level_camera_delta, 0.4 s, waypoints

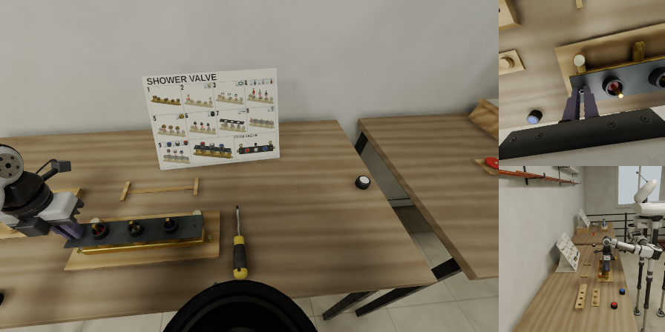R -398 458 223, -1 100 1, 99 1 12, 9. Base. Head -6 47. Camera 557, 0 73 68, 100 0 0

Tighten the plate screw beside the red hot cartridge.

R500500500499577502491 B500501500
